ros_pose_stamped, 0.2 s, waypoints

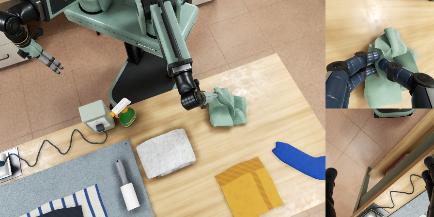R 440 -170 1136, 0 0 -100, 0 100 0, 126, tips 0 -75 146, 12 74 147, -12 74 147. L 244 502 980, -51 22 -83, -43 77 47, 0, tips 0 6 142, 12 -7 145, -12 -10 145. Camera 700 507 2008, -30 -16 -94, -41 91 -2
right_pose: {position: {x: 0.4402, y: -0.1697, z: 1.1362}, orientation: {x: 0.000, y: 1.000, z: 0.000, w: 0.000}}
right_gripper: {position: 0.1261}
right_thumb: {thumb_x: 0.0000, thumb_y: -0.0749, thumb_z: 0.1456}
right_index: {index_x: 0.0115, index_y: 0.0736, index_z: 0.1467}
right_middle: {middle_x: -0.0115, middle_y: 0.0736, middle_z: 0.1467}
left_pose: {position: {x: 0.2440, y: 0.5017, z: 0.9802}, orientation: {x: 0.280, y: -0.915, z: -0.189, w: 0.221}}
left_gripper: {position: 0.0000}
left_thumb: {thumb_x: 0.0000, thumb_y: 0.0060, thumb_z: 0.1415}
left_index: {index_x: 0.0115, index_y: -0.0069, index_z: 0.1446}
left_middle: {middle_x: -0.0115, middle_y: -0.0099, middle_z: 0.1454}

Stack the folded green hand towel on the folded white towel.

right_pose: {position: {x: 0.4401, y: -0.1698, z: 1.1361}, orientation: {x: 0.000, y: 1.000, z: 0.000, w: 0.000}}
left_pose: {position: {x: 0.2695, y: 0.4866, z: 0.9780}, orientation: {x: 0.292, y: -0.895, z: -0.260, w: 0.216}}
left_thumb: {thumb_x: 0.0000, thumb_y: -0.0130, thumb_z: 0.1303}
left_index: {index_x: 0.0115, index_y: 0.0094, index_z: 0.1364}
left_middle: {middle_x: -0.0115, middle_y: 0.0091, middle_z: 0.1362}
